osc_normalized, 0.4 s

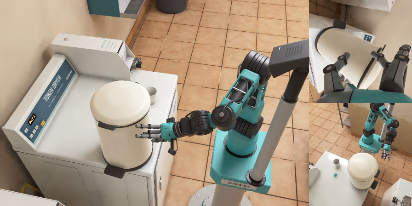R 400 287 324, 83 7 -55, 50 35 79, 47, tips 0 -32 122, 19 85 110, 0 30 123, -19 85 110. Camera 186 970 1311, 18 -65 -74, -97 -24 -3

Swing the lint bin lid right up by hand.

[0.106, 0.059, 0.059, 0.175, -0.313, -0.185, 0.19, 0.000, -0.024, 0.006, 0.000, 0.000, 0.000, 0.000, 0.043, 0.008, 0.000, 0.000, 0.000]
